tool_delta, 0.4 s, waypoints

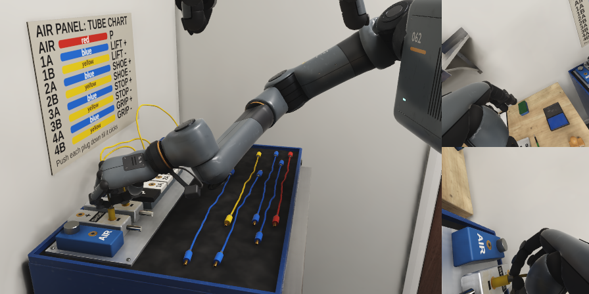R -226 386 709, -48 82 32, -84 -31 -44, 0, tips 15 37 107, 24 51 109, 6 45 63, -14 43 56. L 42 11 319, 0 100 0, 100 0 -1, 96, tips 17 13 122, 29 -106 123, 6 -107 125, -18 -107 121. Base. Camera 453, 0 35 94, 100 0 0

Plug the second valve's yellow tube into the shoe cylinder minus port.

R506499487501501501506t502492501i501512500m500500511r500497509 L501501500 B500500500
